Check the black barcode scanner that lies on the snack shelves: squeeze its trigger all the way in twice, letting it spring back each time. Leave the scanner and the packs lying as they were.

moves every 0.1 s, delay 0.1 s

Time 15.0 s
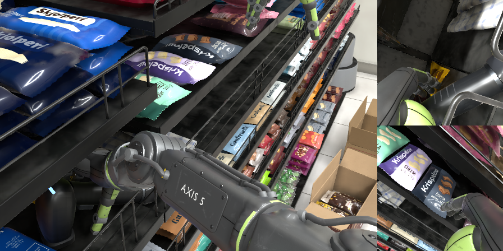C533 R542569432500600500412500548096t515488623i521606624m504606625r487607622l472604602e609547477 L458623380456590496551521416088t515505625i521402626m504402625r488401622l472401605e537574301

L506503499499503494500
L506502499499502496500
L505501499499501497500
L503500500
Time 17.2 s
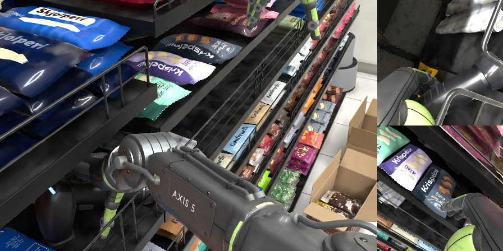C533 R542569432500600500412500548096t515488623i521606624m504606625r487607622l472604602e609547477 L461626380465594496549515414086t516504625i521402626m504403625r488401622l472401605e536575301

Lt500472500i503511502m499510501
Lt500475499i502510501m500510501
Lt501484498i501510500m500510500
Lt501490499i499511500m500510500
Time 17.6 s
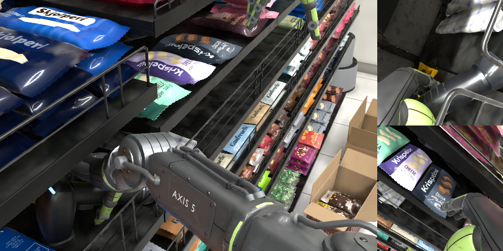C533 R542569432500600500412500547096t515488623i521606624m504606625r487607622l472604602e609547477 L461626380465594496549515414040t518472626i523418628m503418626r488401622l472401605e536575301

Li499510500m500510500
Lt501493499i499509500m501510499
Lt501491497i499510499m501508499
Lt501493497i499512498
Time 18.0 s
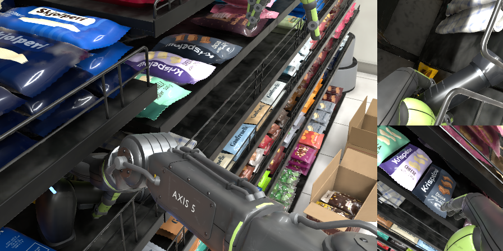C533 R542569432500600500412500547096t515488623i521606624m504606625r487607622l472604602e609547477 L461626380465594496549515414017t519462625i522431628m504431626r488401622l472401605e536575301

Lt500497498i499513497
Lt500498498i499513497m500507500
Lt500496498i499512497m500513494
Lt500493497i499510497m500513494
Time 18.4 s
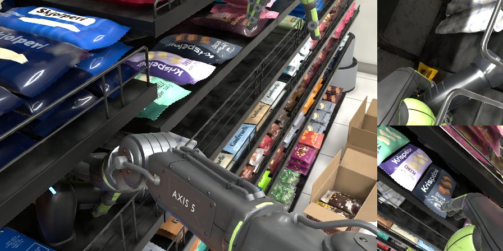C533 R542569432500600500412500548096t515488623i521606624m504606625r487607622l472604602e609547477 L461626380465594496549515414009t519462623i522440626m504437626r488401622l472401605e536575301

Lt501488496m500513493
Lt502485495m501512492
Lt502481494m501512492
Lt502479493m500508494
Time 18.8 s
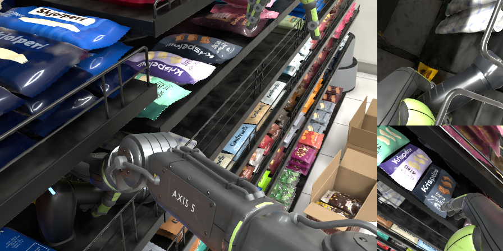C533 R542569432500600500412500548096t515488623i521606624m504606625r487607622l472604602e609547477 L461626380465594496549515414000t519461623i521444626m505452618r488401622l472401605e536575301

Lt503480494i499508498m500505497
hold
Lt499503502
hold
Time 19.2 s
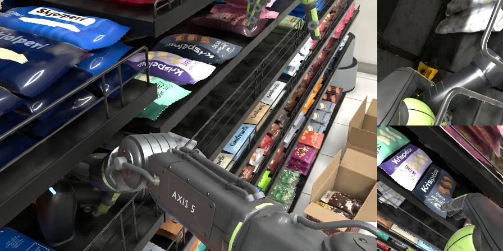C533 R542569432500600500412500547096t515488623i521606624m504606625r487607622l472604602e609547477 L461626380465594496549515414000t520460623i521441626m507452618r488401622l472401605e536575301

Lt498500500
Lt499493498
Lt500487496m502491506
Lt500483495m503488507
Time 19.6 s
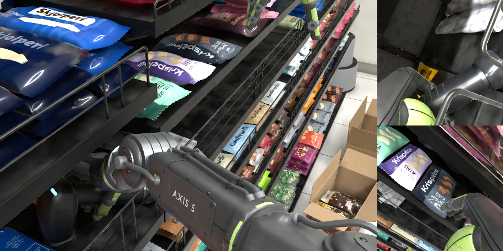C533 R542569432500600500412500548096t515488623i521606624m504606625r487607622l472604602e609547477 L461626380465594496549515414003t518467625i521445625m506454617r488401622l472401605e536575301

Lt501481493m503487506
Lt502478492m503488504
Lt503477491m502490502
Lt504476490m501494500
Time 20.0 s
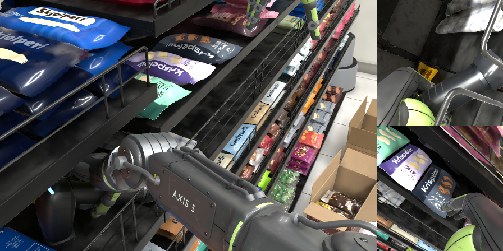C533 R542569432500600500412500548096t515488623i521606624m504606625r487607622l472604602e609547477 L461626380465594496549515414005t517461623i521443626m509440625r488401622l472401605e536575301

Lt503476490m500498499
hold
hold
hold
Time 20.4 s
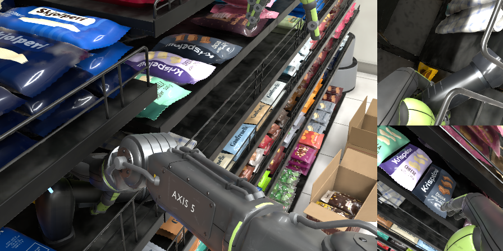C533 R542569432500600500412500547096t515488623i521606624m504606625r487607622l472604602e609547477 L461626380465594496549515414005t518457622i521440627m510434625r488401622l472401605e536575301

Lt503507503m496509499
Lt504508503m496513494
Lt506507502m496513494
Lt505499499m498513493
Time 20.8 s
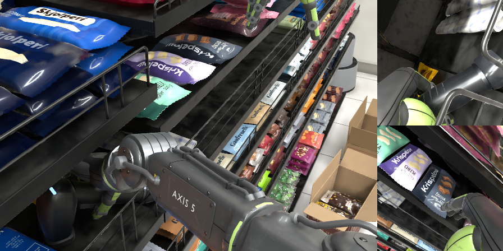C533 R542569432500600500412500548096t515488623i521606624m504606625r487607622l472604602e609547477 L461626380465593496549515414008t520467625i521445626m506444622r488401622l472401605e536575301

Lt503492497m499512492
Lt499486496m500511492
Lt495480494m501511492
Lt494475491m501510491
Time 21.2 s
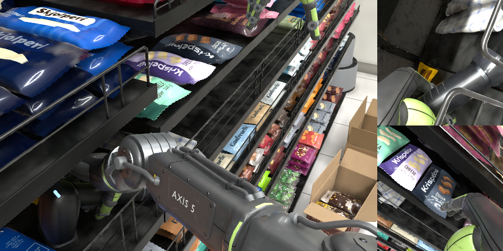C533 R542569432500600500412500548096t515488623i521606624m504606625r487607622l472604602e609547477 L461626380465594496549515414000t522466624i520447625m505454615r488401622l472401605e536575301

hold
Lt500501502m500508492
Lt503503503i500508498m500506495
Lt505503503
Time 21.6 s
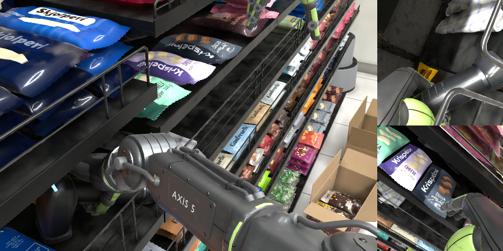C533 R542569432500600500412500547096t515488623i521606624m504606625r487607622l472604602e609547477 L461626380465594496549515414000t517462624i520445625m505459611r488401622l472401605e536575301

Lt506497500m500503497
Lt505490497
Lt501489497m500501498
L502497501
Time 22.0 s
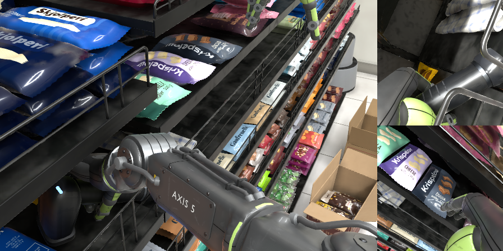C533 R542569432500600500412500548096t515488623i521606624m504606625r487607622l472604602e609547477 L461626380465594496549515414000t523466626i521447625m505461610r488401622l472401605e536575301

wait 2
L502498500
hold
Lt495496498m500489508
Lt493492497
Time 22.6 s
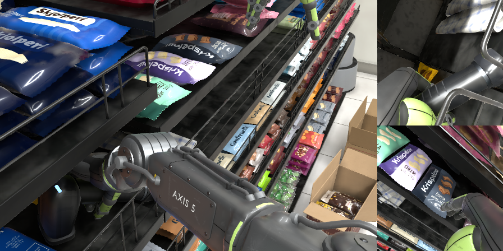C533 R542569432500600500412500548096t515488623i521606624m504606625r487607622l472604602e609547477 L461626380465594496549515414000t522465625i521447625m505460610r488401622l472401605e536575301

Lt492490496m500489508
Lt496486495m500487507
Lt501484494m501487506
Lt507483494m500487506
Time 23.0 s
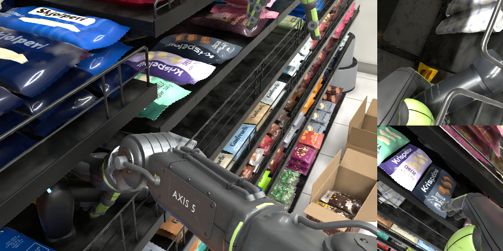C533 R542569432500600500412500548096t515488623i521606624m504606625r487607622l472604602e609547477 L461626380465594496549515414000t513462623i521448625m505447620r488401622l472401605e536575301

Lt508482494
hold
hold
hold
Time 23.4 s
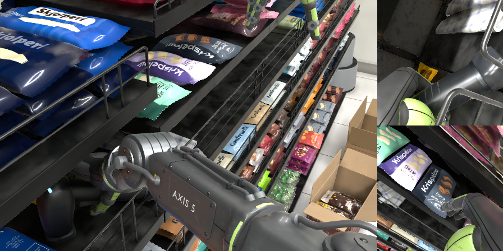C533 R542569432500600500412500548096t515488623i521606624m504606625r487607622l472604602e609547477 L461626380465594496549515414004t517458622i521445626m505435625r488401622l472401605e536575301

Lt501502501i500504499m500501500
Lt499500500i500501500m500501500
Lt500502500i500498500m500498500r500498500l500498499
Lt500501499i500496500m500495500r500495500l500497498
L501498499t500510500i500484499m500489500r500494500l500496498
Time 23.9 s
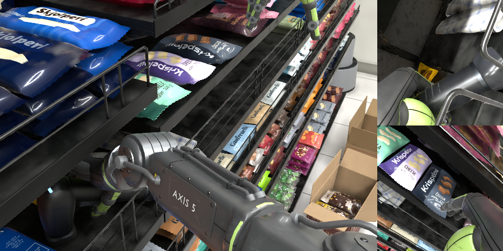C533 R542569432500600500412500548096t515488623i521606624m504606625r487607622l472604602e609547477 L461626380465593496549515414008t516462623i521444626m505435626r488401622l472400605e536575301

L500497497500500501500t499529501i501468498m500481500r500494500l500497498
L499496498501499502500t499545500i499461498m499475501l500497499
L499496499501498503500t499534500i499472499m499479501
L497495501501498505500t499518499i499487500m499486499l500498499
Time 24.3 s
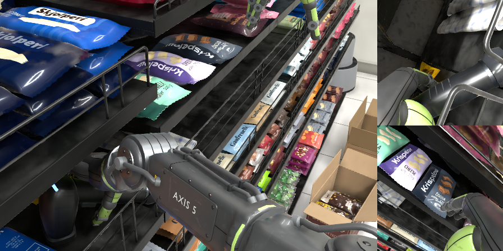C533 R542569432500600500412500548096t515488623i521606624m504606625r487607622l472604602e609547477 L460625379463593496549516415057t516487625i522414625m505416626r487394622l472397603e536575300

L496493502501497507500t499504500
L496490502501496509500
L497486501500495511500i500501500
L498482499499494513500
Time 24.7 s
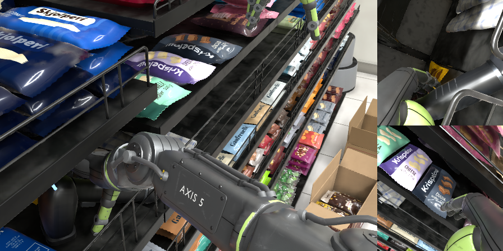C533 R542569432500600500412500547096t515488623i521606624m504606625r487607622l472604602e609547477 L458622379454589496551523417089t515505624i521401625m504402625r487393622l472395602e537573301

L499478496497495515500
L500477493494497516500
L501479491491498516500
L502483491489500515500
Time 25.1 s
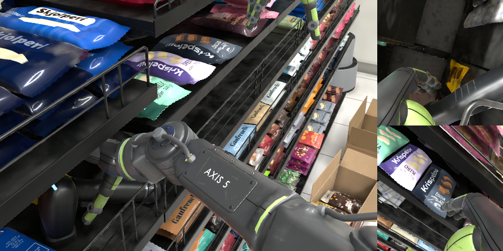C533 R542569432500600500412500548096t515488623i521606624m504606625r487607622l472604602e609547477 L456613377437576488551530420088t515505624i521402625m504402625r487393622l472395602e540572299

L502487492488502513500r500502500
L503489492487503513500r500505500
L505490492487504512500r500506500e507500494
L507491492487503512500r500506500
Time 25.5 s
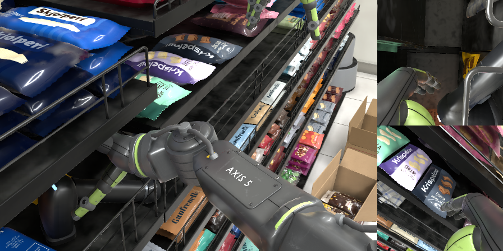C533 R542569432500600500412500547096t515488623i521606624m504606625r487607622l472604602e609547477 L456606372420556477542525413088t515505624i521402625m504402625r488397622l472395602e543572296

L509491492487503512500l500502501
L512491490486503511500l500505503
L516491487486503511500l500505503
L523492484488502509500
